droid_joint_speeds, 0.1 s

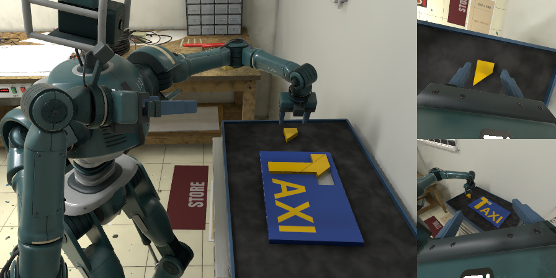R joints 67 40 -3 123 -79 87 -7, 367 -140 385, 39 87 -29, 90 -31 29, 110. L joints 86 68 -83 95 -104 109 -38, 429 454 55, -15 31 -94, 89 46 1, 67. Torso joints 424. Base. Camera 719 -608 695, -42 72 -55, 87 50 -1

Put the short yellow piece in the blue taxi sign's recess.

[0.00, 0.00, -0.01, 0.00, 0.00, 0.00, 0.00, 0.00, -0.02, -0.02, 0.00, -0.06, 0.02, -0.02, -0.04, 0.39, 0.000, 0.000, 0.000, 0.00]
